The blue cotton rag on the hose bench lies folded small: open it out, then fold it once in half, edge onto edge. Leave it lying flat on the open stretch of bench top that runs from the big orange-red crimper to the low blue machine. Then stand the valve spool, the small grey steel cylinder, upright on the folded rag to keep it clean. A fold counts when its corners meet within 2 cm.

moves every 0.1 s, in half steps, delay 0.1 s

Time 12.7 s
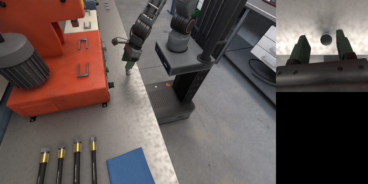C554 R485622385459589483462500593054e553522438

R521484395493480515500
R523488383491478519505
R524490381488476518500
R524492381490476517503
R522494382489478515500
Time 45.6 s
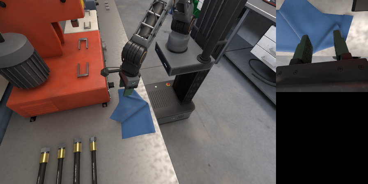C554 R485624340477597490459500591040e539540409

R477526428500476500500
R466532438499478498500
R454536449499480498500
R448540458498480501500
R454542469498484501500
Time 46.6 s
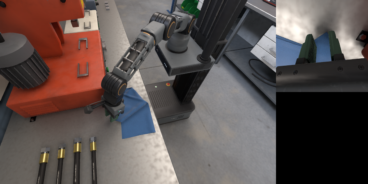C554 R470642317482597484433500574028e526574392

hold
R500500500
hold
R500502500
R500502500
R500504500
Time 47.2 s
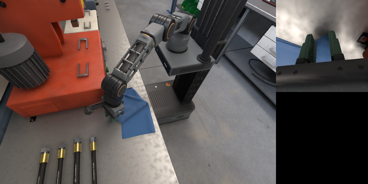C554 R470643317482597484433500574028e526575392

hold
R500504500
hold
R500502500
R500502500
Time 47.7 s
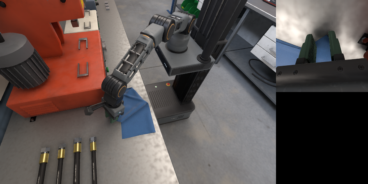C554 R470644317482597484433500574028e526575392

R500504500
R500504500
R500502500
R501502502
R500504500
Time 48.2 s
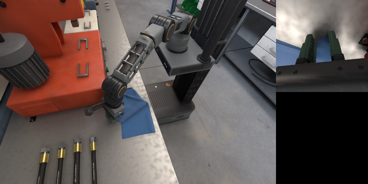C554 R470645317482597484433500574028e526575392

R500506500
hold
R500500500
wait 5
R500500500500500500490
R500500500500500500490
R500500500500500500490
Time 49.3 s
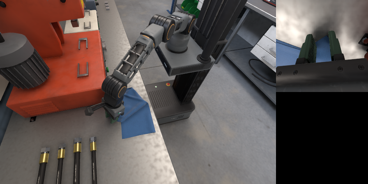C554 R470645317482597484433500574027e526575392

R500500500500500500490
hold
hold
R500500500500500500494
R500500500500500500494
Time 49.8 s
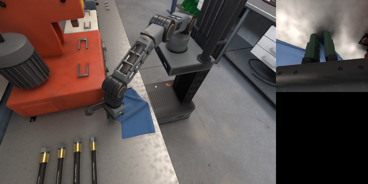C554 R470645317483597484433500574008e526575392

R500500500500500500495
hold
hold
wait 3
R504482502495500503500
R512464504491502509500
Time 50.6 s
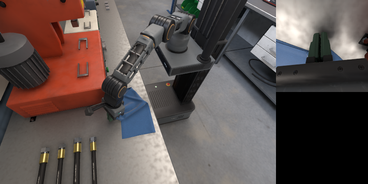C554 R470645317483597484433500574002e526575392

R525460507488504514500
R534470510485506518500
R542478515483508521500
R549482517481508525500
R548496515482506523500
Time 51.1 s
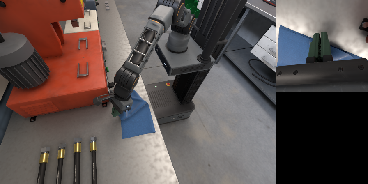C554 R477636319468591473436500577002e534556398

R542510512487504516500
R536524509491504511500
R530526508492504510500
R518518505495502506500
hold
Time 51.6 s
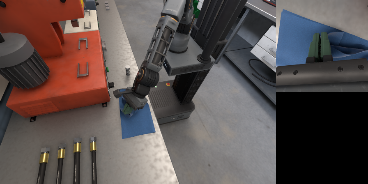C554 R489640322453581464439500579002e542547400

hold
hold
hold
R500502500
R500506500
R500508500
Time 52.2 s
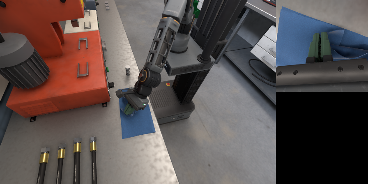C554 R489640322453581464439500580002e542548400

R500508500
R501506502
R501508502
R500500500
hold
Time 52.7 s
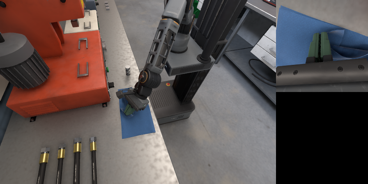C554 R489642322453580464439501580002e542548399

hold
hold
hold
hold
R499500496
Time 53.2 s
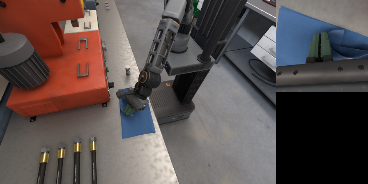C554 R489641322453581464439500580002e542548399

R497500478498498504500
R495502457496498505500
R495502447495498506500
R495500447495496506500
R493500449495496506500
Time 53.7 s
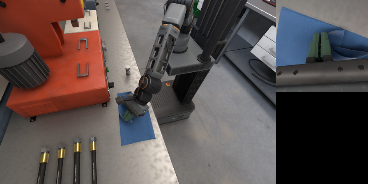C554 R488641313451578461438500578002e542552396

R492502447495496506500
R490500448493496507500
R489500449493496507500
R487502450493496507500
R483502451493496507500
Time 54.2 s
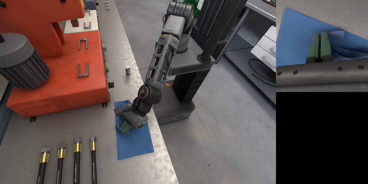C554 R485641298448572455435500576002e541564389

R478502454494494509500
R475502454494494509500
R472502456493494507500
R470502457493494507500
R470502457491494509500
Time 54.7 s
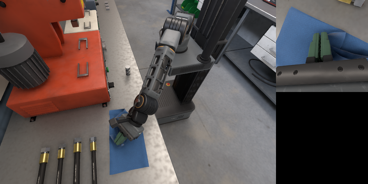C554 R480641287445566449431500573002e539574385

R472502461493494507500
R484502477495496503500
R493504493
hold
hold
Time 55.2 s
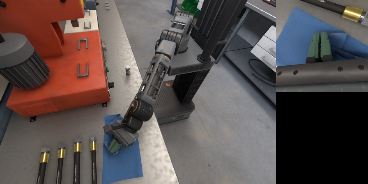C554 R476641281445562444429500570002e537586383

R500486510502502499500
R498474521505502497500
R495474538509504491500
R494486551511508488500
R494494558512508486500
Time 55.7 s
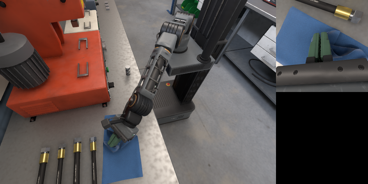C554 R475636287446566448431500572002e537579385

R497500561514508485500
R498504560514508485500
R497510556512508486500
R496518547509506489500
R496524537508506490500
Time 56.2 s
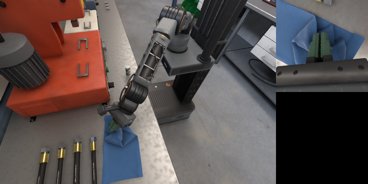C554 R474638302452578460436500577002e535566390

R498518521
hold
hold
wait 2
R500502500
R498506501
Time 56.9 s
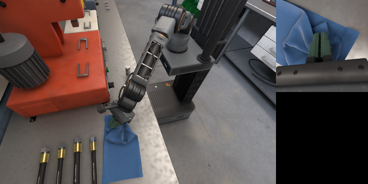C554 R474640306454581463438500578002e534565391

R498508501
R500506500
R500506500
R500508500
R500508500
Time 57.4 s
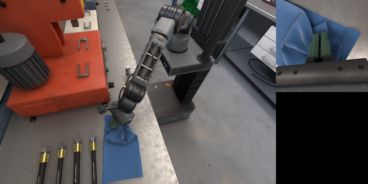C554 R474642306454580463438500578002e534566391

R500500500
hold
hold
R501500502
hold
R500500500
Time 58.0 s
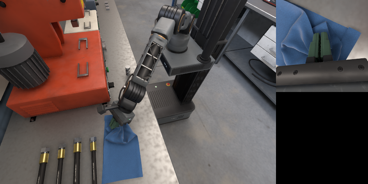C554 R474642306454581463438500578002e534565391

hold
R494502499500498500500
R486502498500494500500
R478502496498492501500
R475502493497490502500
R475502493498488501500
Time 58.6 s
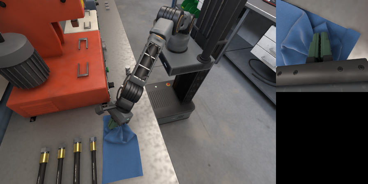C554 R471642305455580461435500576002e533567391

R475502496498488501500
R479504495498492501500
R489504498498496501500
hold
hold
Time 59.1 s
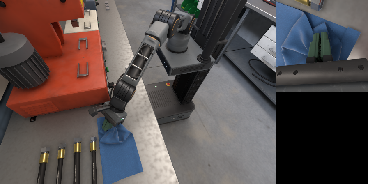C554 R466642304457579456429501570002e529570392

hold
R514484500500502503500
R530466498498504504500
R552458498496506505500
R568462499496510505500
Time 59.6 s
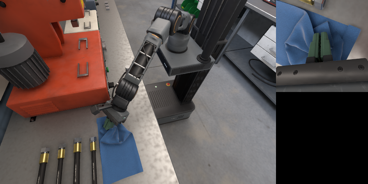C554 R470638304455578456430500572002e534563393

R576470503495510506500
R580476510493512507500
R580482517493512507500
R580486524493512507500
R574494536493512507500
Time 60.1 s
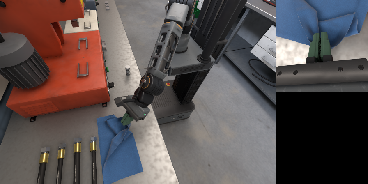C554 R489631306447573456437500577002e544552395

R569498547494514509500
R562504554496514508500
R559512559496512508500
R552520564495512506500
R546526563495512506500
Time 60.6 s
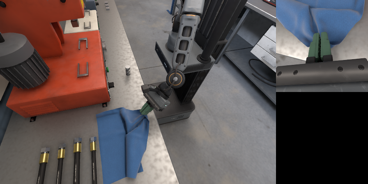C554 R509632320436565459446500584002e557541401

R534534549496510505500
R523538536498506504500
R511526519
hold
hold
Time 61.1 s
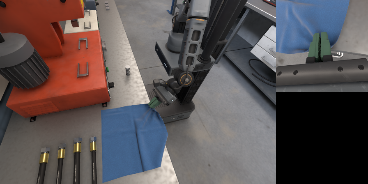C554 R516639330431562461451500587002e560541401

hold
hold
hold
R506504508497498507500
R513506515494496512500
R517506520492494513500
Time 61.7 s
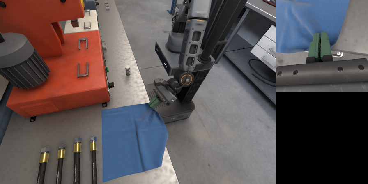C554 R517639332430559460450499587002e560541401

R515504518492494510500
R510502510495496506500
hold
hold
hold
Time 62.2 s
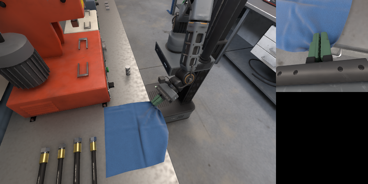C554 R520640334428553455447500585002e562541400

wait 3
R501500502500500500515
R501500502500500500522
R503500500
R503500500500500500533
hold
R502498503500500500523
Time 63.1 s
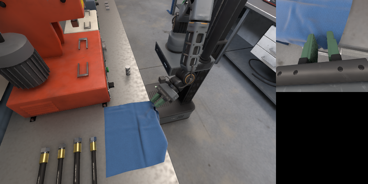C554 R520640335428553455447500585031e562541400

R505492504
R508484504
R510472508
R513462508502500499500
R515460497504494495500
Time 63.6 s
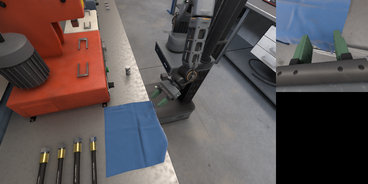C554 R522636336428553455447500585045e563538403

R511466480507488493494
R506472464509482489500
R504476451511476485489
R504478446513474484500
R505480448516474484494
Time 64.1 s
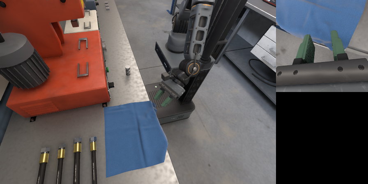C554 R525627327442563449434500575034e563534409

R506480449517474486500
R504480451515474487500
R503486469509484491500
R502494489
R502500499500498500500
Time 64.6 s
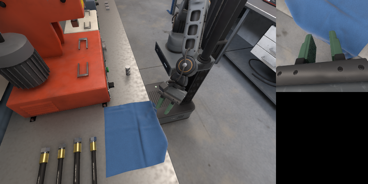C554 R526623316459575448421500562030e560535408

hold
R498500501
hold
R494500499500500500511
R461510486502502499500
R420520470505506497522
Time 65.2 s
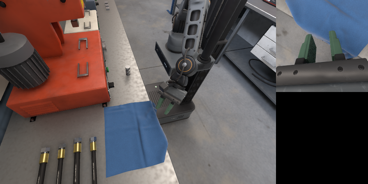C554 R525623315459575447421500561030e558536407

R398524459507508495500
R395522459505506497523
R396522460505506497500
R396522460504508495517
R399522461504508495500
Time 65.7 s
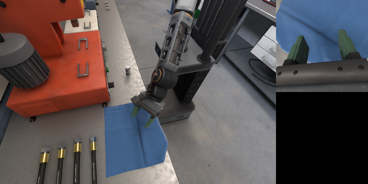C554 R498630305459579454425500566067e544551395

R407524465503506498500
R427528473502504499500
R449532482
R466534490500500500500
R474536494
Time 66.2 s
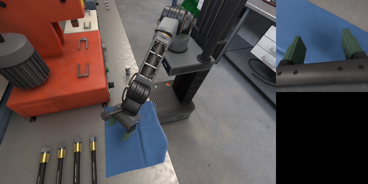C554 R478637297459581458428500569075e535570389

R485524496
hold
hold
hold
hold
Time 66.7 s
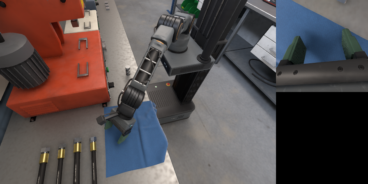C554 R476641296459581458428500569075e534573388

hold
R500502500
R500506500
R500508500
R500508500
R500506500
R500506500
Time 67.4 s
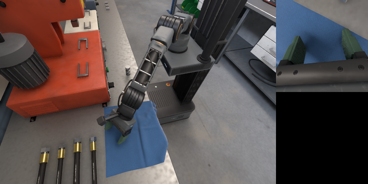C554 R476643296459581457428500569075e534574388

R501508502
R500500500
hold
hold
hold
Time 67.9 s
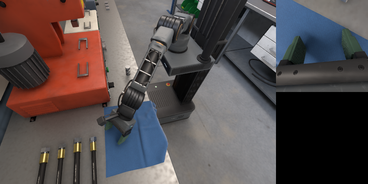C554 R476643296459581457428500569075e534574388

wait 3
R496502498498498501500
R491502494497496502500
R486504490496496505500
R485504489495496506500
R486504490493494505500
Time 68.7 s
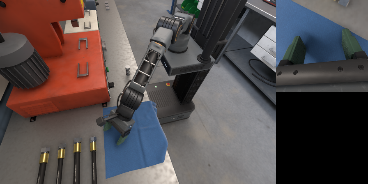C554 R474643295459579455426500567075e533575388

R486504490495494503500
R485504489496496505500
R486504488496496505500
R490504492497496502500
R496504498498498501500
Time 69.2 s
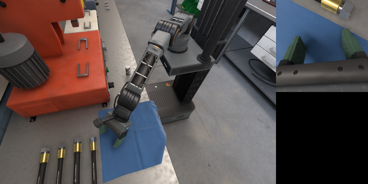C554 R471643292458575449423500564075e531579387

hold
hold
hold
R508504501502498499500
R522506504502496499500
R531506505502496499500
